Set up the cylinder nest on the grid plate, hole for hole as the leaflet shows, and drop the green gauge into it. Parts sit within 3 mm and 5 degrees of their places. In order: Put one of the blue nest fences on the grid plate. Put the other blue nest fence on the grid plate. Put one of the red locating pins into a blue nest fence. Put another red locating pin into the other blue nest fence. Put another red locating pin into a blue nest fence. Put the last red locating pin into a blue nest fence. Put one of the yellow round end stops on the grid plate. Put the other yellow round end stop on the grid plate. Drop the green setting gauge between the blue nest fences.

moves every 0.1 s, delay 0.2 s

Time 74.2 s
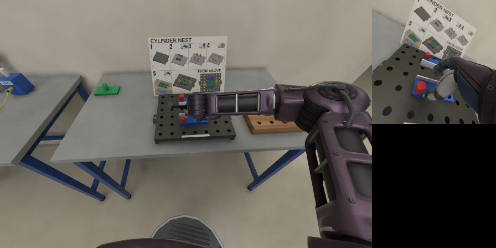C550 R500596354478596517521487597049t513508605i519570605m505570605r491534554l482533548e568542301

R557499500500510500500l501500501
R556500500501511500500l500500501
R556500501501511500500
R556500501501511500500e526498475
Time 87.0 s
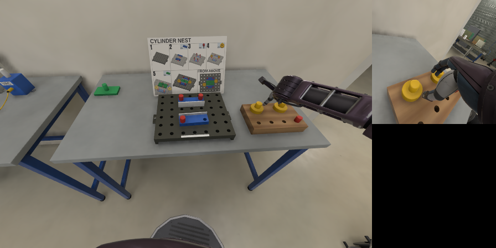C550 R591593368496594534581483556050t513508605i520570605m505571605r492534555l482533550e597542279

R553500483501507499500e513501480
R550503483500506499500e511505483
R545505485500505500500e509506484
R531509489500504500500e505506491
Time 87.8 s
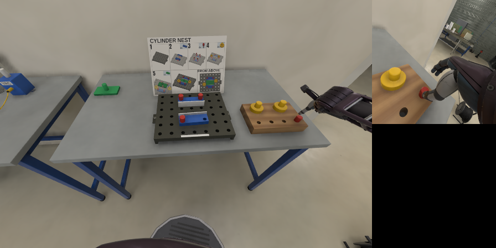C550 R625597358501594534588483543050t513508605i520571605m505571605r492534555l482533550e605545266

hold
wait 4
R498508500t500505500i500495500m500495500
R498517500
R498523499t500505500m500495500
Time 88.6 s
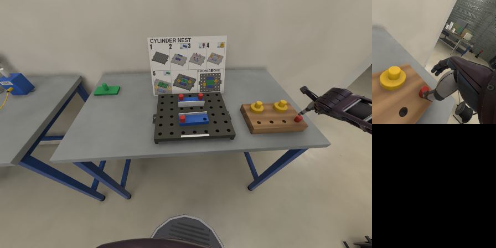C550 R625598358502594534588483543050t513508605i520571605m505571605r492534555l482533550e605545266

R499523499t500504500i500495500m500495500
R499519499t500504500i500495500m500495500
R499513499t500504500i500495500m500495500
R498506499t500504500i500494500m500495500
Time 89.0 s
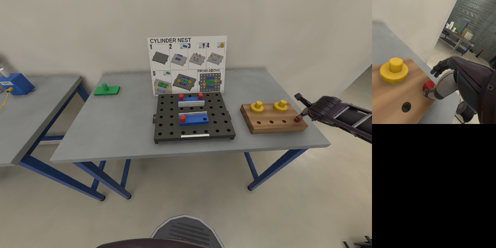C550 R625607358502594534588483543039t513513605i520565606m505565605r492534555l482533550e605549267

R499502499t500504500i500494500m500495500
Rt500504500i500494500m500495500
Rt500505500i500494500m500495500
Rt500505500i500494500m500495500
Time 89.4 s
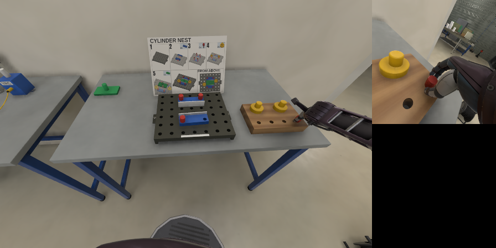C550 R625610358502594534588483543028t513518605i520558606m505558605r492534555l482533550e604551268

Rt500505500i500494500m500495500
Rt500502499i500498499m500499499
Rt500508498i499496498m500498498l500500499
Rt501514496i499493497m500495497r500500498l500500498
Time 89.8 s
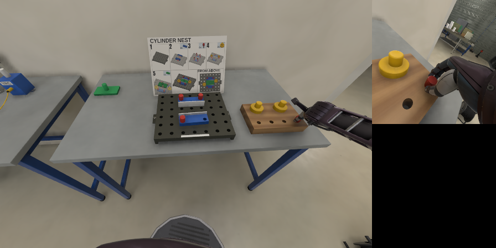C550 R625610358502594534588483543020t513521605i520553606m505554606r492534555l482533550e604551268

Rt501517495i499492497m500494497l501500498
Rt502516496r500500497l501501498
Ri498492498m499493498l501501498
Rr500500498
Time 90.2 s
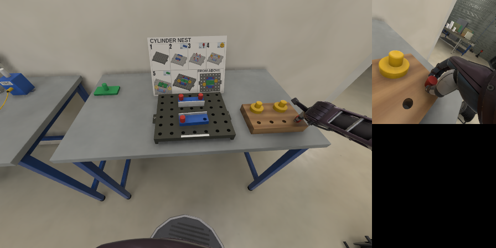C550 R625611358502594534588483543018t513522604i520552605m506553604r492534554l482533548e604551268

R499494500r500500498l500500498
R499485500
R498476499i499491497r500500498l500500498
R498470499
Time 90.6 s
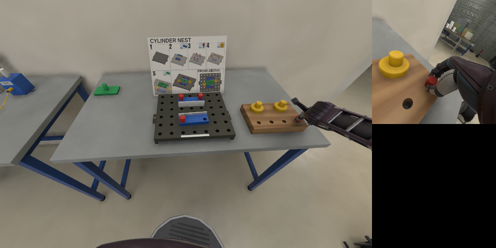C550 R625610358501594534588483543018t513523604i520553606m505553605r492534551l483534546e604551268

R494464499501498500500m500494498r500500498l500500498
R484458499500495500500
R470460499500492500500e503480491
R457470498499491500500r499501499l500501499
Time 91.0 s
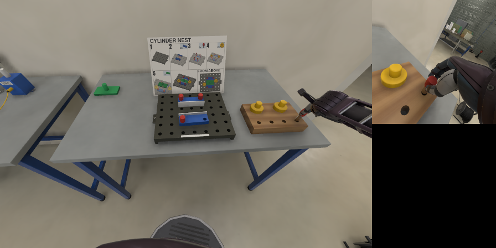C550 R624598358501594535588482544017t513522605i520552605m505553605r492534549l482534544e605546265

R448483498499491500500
R444492499499490501500
R442497499499489501500
R443499499499489500500r500501499l500501500
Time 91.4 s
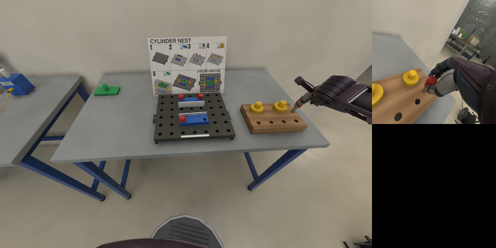C550 R609586357497594534582483554017t513522605i520552605m505553605r491534548l482534543e606540264

R443500499499488500500
R443500499499488501500e491495514
R443500499499488501500e489493516
R442499499499488500500
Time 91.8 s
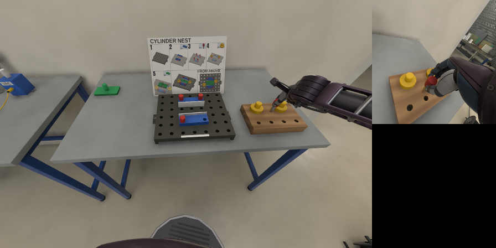C550 R585586357492594532572483567017t513522605i520552605m505553605r491535547l482535543e604539267

R442499499499489500500
R443499499499489501500
R443499498499489501500
R442499498499489500500
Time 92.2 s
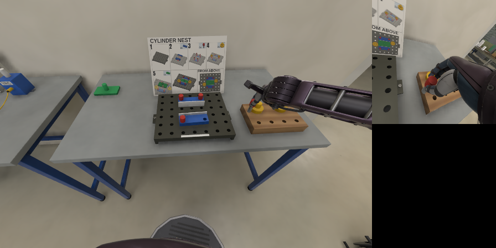C550 R561586357486595529561485578017t513522605i520552605m505553605r491535547l482535543e598537276

R443500499500489500500
R443502499500490500500e474498524
R448507499499491500500e473500523
R454515499499492500500e474505521
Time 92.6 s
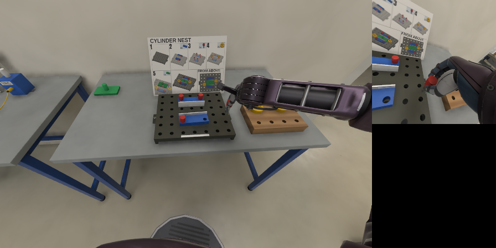C550 R538586356482595526547486587017t513522605i520552605m505553605r491535547l482535543e589536285

R468519499500494500500
R484518498
R495512499
hold
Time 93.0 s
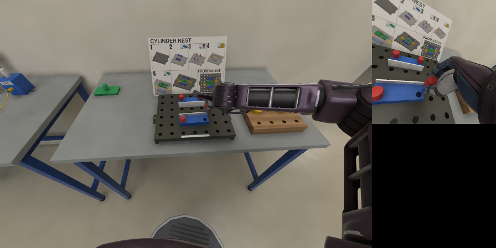C550 R520592356479595522538487592017t513522605i520552605m505553605r491535547l482535543e579538294

R499500499
hold
hold
hold
hold
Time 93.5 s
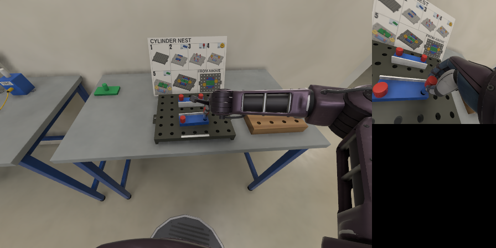C550 R519595356479595522537486592017t513522605i520552605m505553605r491535547l482535543e578540295

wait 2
R499500500500500499500
R499501501
R498501500
R498502499
R499504499
R499505499
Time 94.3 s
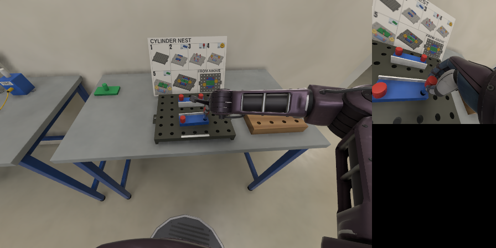C550 R519595357480595522537486592017t513522605i520552605m505553605r491535547l482535543e578540295

R499505499
R498505499
R498505499
R499505499
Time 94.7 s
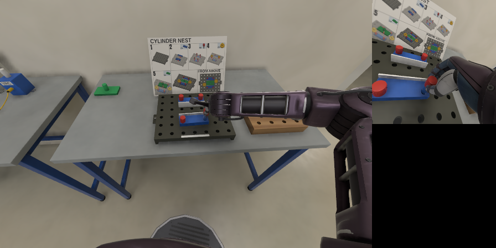C550 R519597356480595522537486592017t513522605i520552605m505553605r491535547l482535543e578542295

R499505499
R499504499
R498502497
R498500495
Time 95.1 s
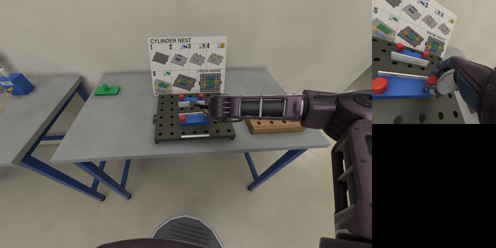C550 R519600356480595522537486592017t513522605i520552605m505553605r491535547l482535543e578543295

R499499494
R499499496
hold
hold
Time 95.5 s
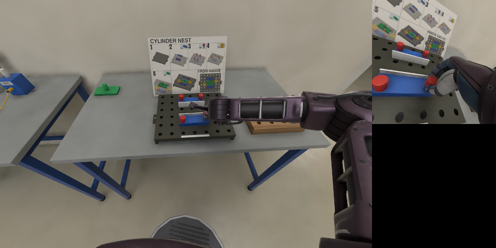C550 R518600355480595522537486592017t513523605i520552605m505553605r491535547l482535543e578544295

R498500499
R498501500
R499503500
R499504499
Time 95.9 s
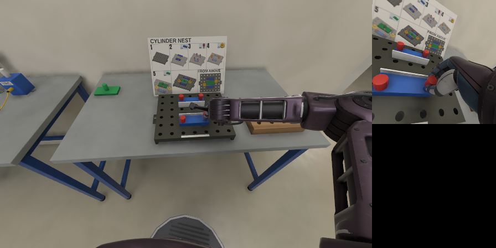C550 R518600355480595522537486592017t513523605i520552605m505553605r491535547l482535543e578544295

R499505499
R499504499
R499504499
R499505499
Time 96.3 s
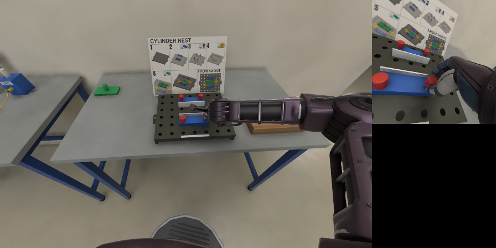C550 R518602355480595522537486592017t513522605i520552605m505553605r491535547l482535543e578545295

R499505499
R498505499
R498504499
R499503499
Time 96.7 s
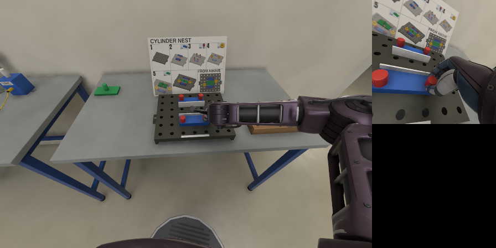C550 R519605355480595522537486592017t513522605i520552605m505553605r491535547l482535543e578546296

hold
hold
hold
Rt501508498i499495499m500497499
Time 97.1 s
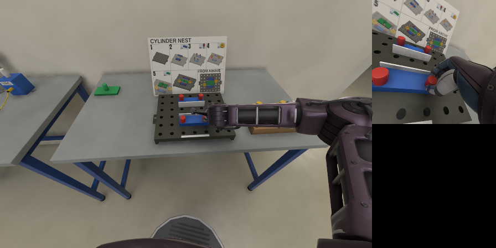C550 R518606355480595522537486592017t513523605i520552605m505553605r491535547l482535543e578547296

R499499499t499500500i500499500m500499500
Rt500498500i500502500m500502500
Rt500496500i500504500m500504500
Rt500493500i500510500m500509500r500500501l500500501
Rt500495500r500499505l501498504
Rt500498500i499505500m500505500r500499504l500499503
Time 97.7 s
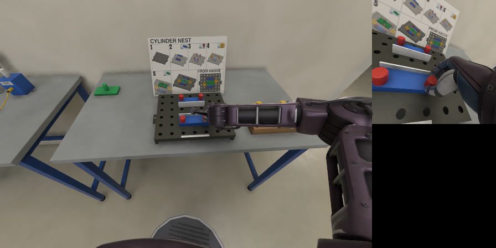C550 R519606355480595522537486592024t513519605i521555606m505556605r491535547l482535543e578547296

R498499500l501498504
R499491500t500490500i499510500m500511500r500500502l500500503
R500480500500501500500t500490500
R511470503500504500500r500500502l500500501
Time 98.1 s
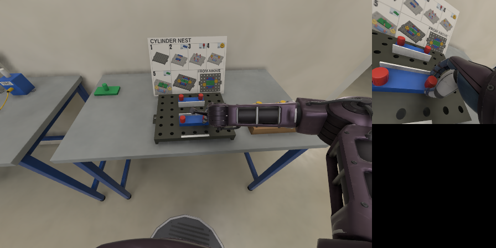C550 R518606355480595522537486592034t513516605i520563606m505562605r491534551l482534547e578547296

R525467507500507501500i500503499r500500502l500500501
R540473512500510501500
R550483515500512501500r500500502
R553493517500512501500
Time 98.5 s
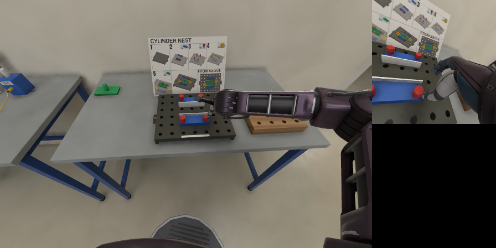C550 R526594357480595524543487589054t513506605i520572606m505573605r492534554l482534549e581541293

R554498517501513502500
R554500517501513501500e514500487
R554500517501513501500
R553499517501513501500
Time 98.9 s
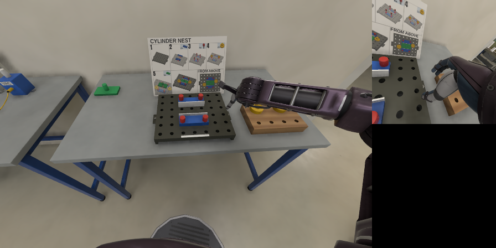C550 R548591365482595527559488580054t513506605i520573605m505573605r492534555l482534549e589540287

R554499516501512501500
R552500515501511501500
R547501515501509501500
R534503511501507500500
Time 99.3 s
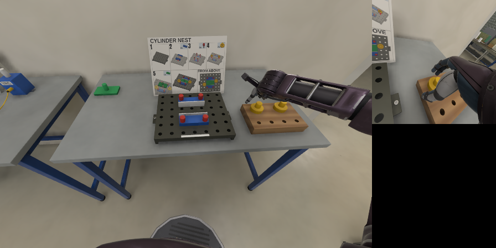C550 R571591372486594531572489568054t513506605i520573605m505573605r492534555l482534549e592540283

R519506506
R506505501
R500502500
hold
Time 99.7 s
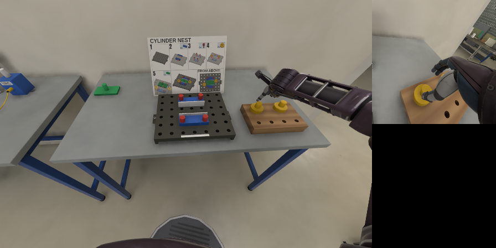C550 R584593376488594532578489562054t513506605i520573605m505573605r492534555l482534549e593543283

hold
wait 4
R498498499
hold
hold
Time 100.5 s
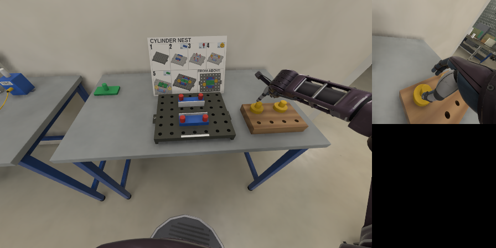C550 R584594376488594533577488562054t513506605i520573605m505573605r492534555l482534549e593543283

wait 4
R499509500t500504500i500494500m500495500l501499501
R499518500
R499523500t500504500m500495500
R500523499500501500500t500504500i500495500m500495500
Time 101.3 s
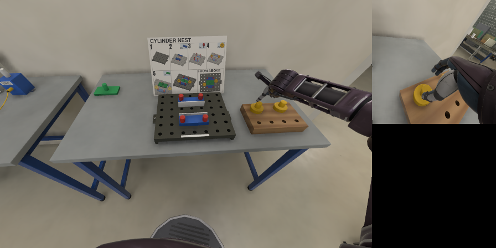C550 R584595376488594533577488562053t513506605i520572605m505572605r492534555l482534549e593544283

R500520499t500504500i500495500m500495500
R499514499t500504500i500495500m500495500
R499507499t500504500i500495500m500495500
Rt500504500i500495500m500495500
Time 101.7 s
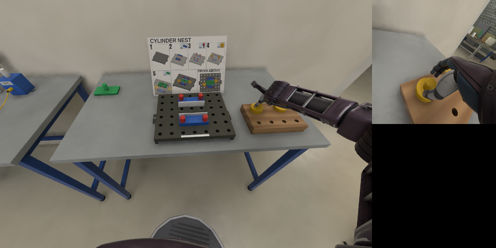C550 R584604376488594533578488562041t513511605i520564605m505565605r492534555l482533550e592549284

Rt500505500i500495500m501495500
Rt500505500i500495500m501495500
Rt500505500i500495500m500495500
Rt500505500i500495500m500494500
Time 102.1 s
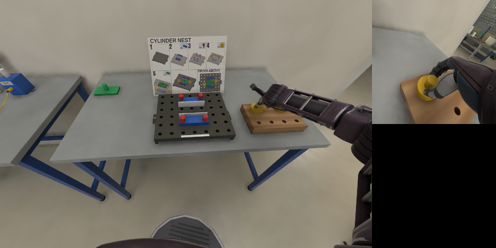C550 R584606376488594533578488562030t513516605i520558605m505559605r492534555l482533550e591550285

Rt500501500i500499500m500499500
Rt500508498i500497499m500497498r500500499l500500499
R498500499t501516496i499494498m499494497r500500497l500500498
Rt501521494i499491497m499491496
Rl501500498
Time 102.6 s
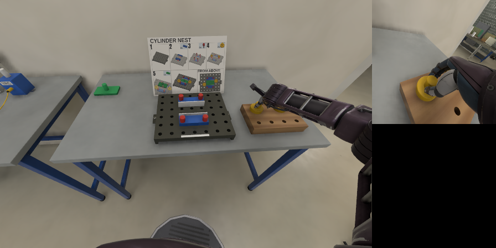C550 R584606376488594533578488562024t513519605i520555605m506555606r492534555l482533550e591550285

Rt501520494i498490497m500489496r500500498l501500498
Rr500500498
R499494499r500500498l500500498
R499485499r500500498l500500498
R495474499500499500500
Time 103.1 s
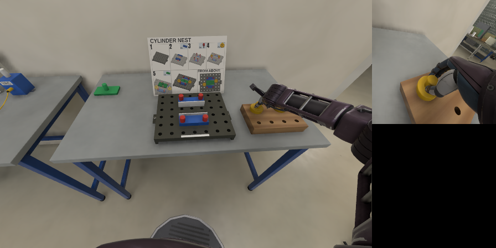C550 R584606376488594533578488562021t513521604i520554605m505555605r492534552l483533547e591550285

R488464498500497500500i499490497m500490496r500500498l500500498
R475464497500495500500e500479498
R459473495500493500500e496482502
R448484494500492500500r500501499l500501499e492487506
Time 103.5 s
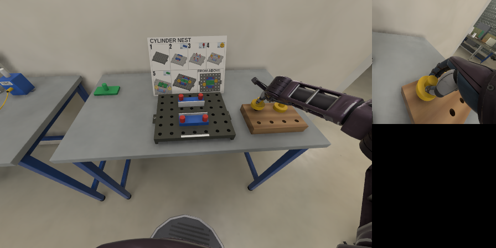C550 R582597376487594532577489563021t513521605i519554605m505555605r492534550l482533545e592545284

R444492494499491500500
R444497493499491500500
R443499493499490501500
R443499493500490501500t502520494r500501499l500501500
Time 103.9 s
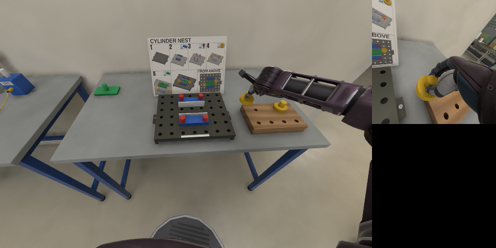C550 R563589374484594531569489571021t513521605i520554605m505555605r492534548l482534543e589540286

R443499493500490500500
R444499493499490500500
R444499493499489500500
R443499493500489500500
